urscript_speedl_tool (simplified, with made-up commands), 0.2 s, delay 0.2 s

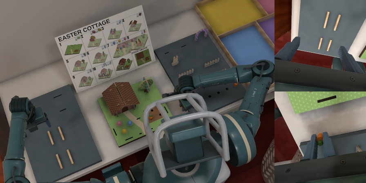R 145 1569 759, 0 100 0, -41 0 91, 14. L -457 1397 588, 0 100 0, 91 0 41, 90. Base. Camera 1614, -4 88 47, 100 4 0

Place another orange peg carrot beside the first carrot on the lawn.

right: speedl(in_tool([0.155, 0.068, -0.102, -0.01, 0.01, -0.32]), a=5)
right: rq_move(255)
left: speedl(in_tool([0.000, 0.000, 0.000, 0.00, 0.00, 0.00]), a=5)
left: rq_move(47)
set_base([0.000, 0.000, 0.00])
